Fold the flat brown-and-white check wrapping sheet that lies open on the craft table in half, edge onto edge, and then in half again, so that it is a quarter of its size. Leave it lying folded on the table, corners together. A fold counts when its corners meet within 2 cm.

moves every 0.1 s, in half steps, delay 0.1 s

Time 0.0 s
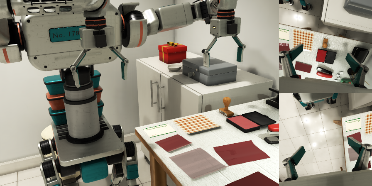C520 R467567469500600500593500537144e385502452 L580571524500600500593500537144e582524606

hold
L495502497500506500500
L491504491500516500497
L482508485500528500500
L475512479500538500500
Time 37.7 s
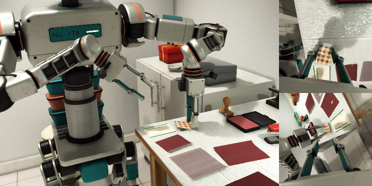C520 R502586499577564497436577503050e387567452 L546617495500600500514500401046e582551571

hold
hold
L500504500
L500488500
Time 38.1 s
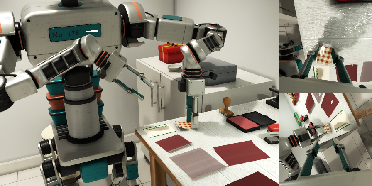C520 R501586500577564497436577503050e387567452 L546617495500600500514500401046e582552571

L500464500
L500440500498500500529
L494424499
L486426500500500500540
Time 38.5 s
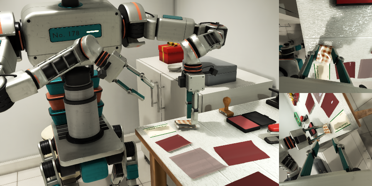C520 R502586499577564497436577503050e387567452 L546613495500600500514500401046e582550571

L484440498502500500540
L484456498502500500529
L488474500
hold
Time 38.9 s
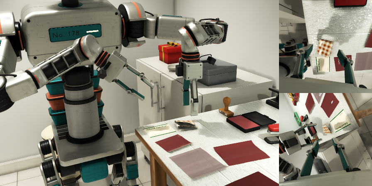C520 R502586499577564497436577503050e387567452 L543602495500600500514500401090e583546570

hold
hold
L477520507500500500472
L458540516
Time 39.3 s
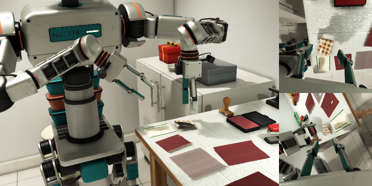C520 R502586499577564497436577503050e387567452 L543601495500600500515500401090e582545569

L458554516
L475554510
L492548501
L497544496
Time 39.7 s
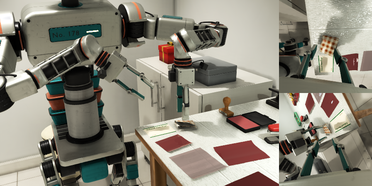C520 R502586499577564497436577503050e387567452 L537609497500600500514500401062e582549568

L499538494
L499532494
L501526494
L501518496
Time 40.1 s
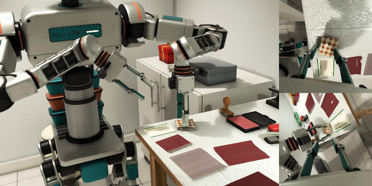C520 R502586499577564497436577503050e387567452 L537615496500600500514500401062e581552568

L502512498
L500506500
hold
hold
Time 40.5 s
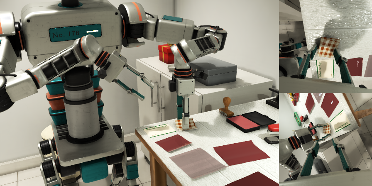C520 R502586499577564497436577503050e387567452 L537617496500600500514500401062e581553568

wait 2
L500502500
L500502500500500500496
L500504500
L500502502500500500492
hold
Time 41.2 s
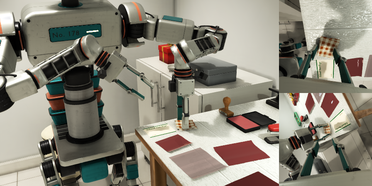C520 R502586499577564497436577503050e387567452 L537617496500600500514500401055e581553568

L500502502500500500495
hold
hold
hold
L500502502500500500496
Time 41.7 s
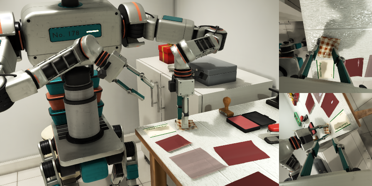C520 R502586499577564497436577503050e387567452 L537617496500600500514500401050e581553568

hold
hold
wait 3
L502502500502500500505
L502502500502500500509
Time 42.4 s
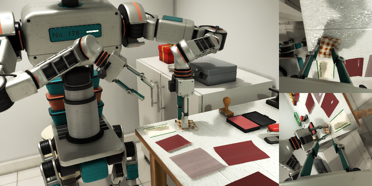C520 R502586499577564497436577503050e387567452 L537617496500600500514500401046e581553569

L504502497
L504502497500500500505
L506502497
hold
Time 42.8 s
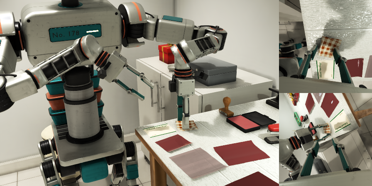C520 R502586499577564497436577503050e387567452 L537617496500600500514500401059e581553568

hold
L502500500
L502492500
L502480500
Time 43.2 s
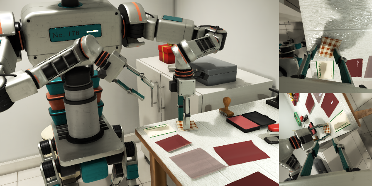C520 R502586499577564497436577503050e387567452 L538617496500600500514500401061e581553568

L502462502
L504444501500500500517
L510432501
L518430495502500500524
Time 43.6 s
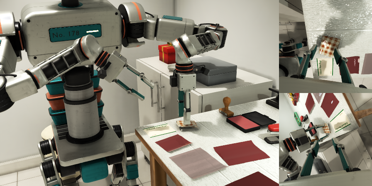C520 R502586499577564497436577503050e387567452 L538611496500600500514500401072e582551569

L520442497
L520458497
L514476500
hold
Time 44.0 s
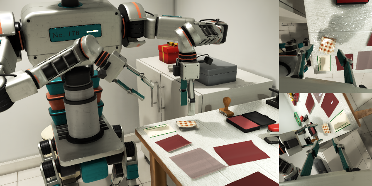C520 R502586499577564497436577503050e387567452 L541602496500600500514500401087e582546568

hold
hold
hold
L502502498500490500497
L503506495500480500492
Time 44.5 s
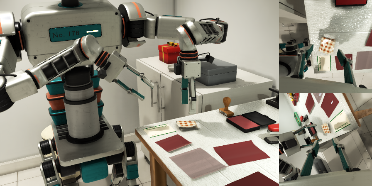C520 R502586499577564497436577503050e387567452 L542601496500600501514501401087e582545569

L503510492500468500500
L504512489500462500496
L504512489500458500500
L506514489500456500495
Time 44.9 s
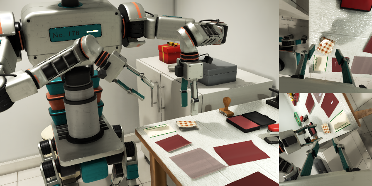C520 R502586499577564497436577503050e387567452 L543602494500600501531501405075e582547568

L506514489500454500500
L506514487500454500495
L506514487500454500500
L506514489500454500496
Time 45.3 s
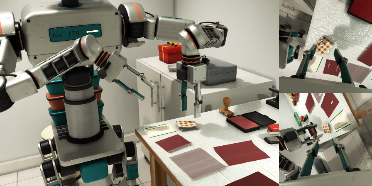C520 R502586499577564497436577503050e387567452 L544604493500600501552501414065e582549567

L506514489500454500500
L506514489500456500495
L506514489500456500500
L506514487500456500496
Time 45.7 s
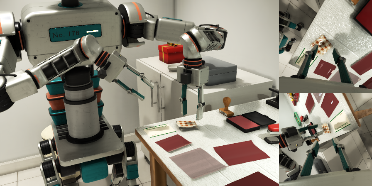C520 R502586499577564497436577503050e387567452 L545607491499600501572501431056e581552566

L506514489500456500500
L504514489500458500500
L505510491500464500500
L503510493500472500500
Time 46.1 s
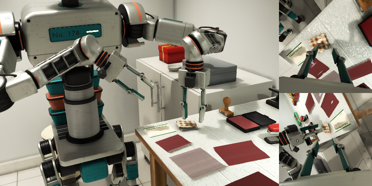C520 R502586499577564497436577503050e387567452 L546609489499600501588501453052e580555565

L503518495
L502526498500492500497
L500532498
L500530500
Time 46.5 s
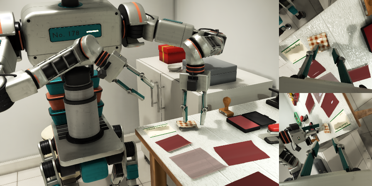C520 R502586499577564497436577503050e387567452 L546612488499600501592501462049e579557565

L500526500
L500520500
hold
L500506500
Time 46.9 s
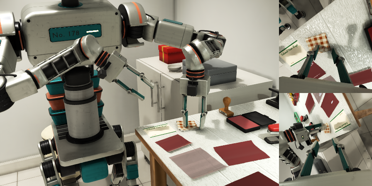C520 R502586499577564497436577503050e387567452 L546616488499600501592501462049e579559565

hold
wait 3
L500502500
L500502500498500500496
L500504498
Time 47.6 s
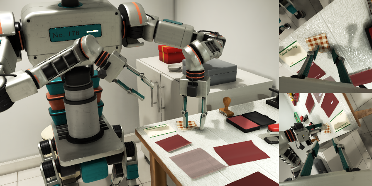C520 R502586499577564497436577503050e387567452 L546617488499600501592501462049e579559565

L502502500498502500492
L502502500
L502502500500500500496
L502502498
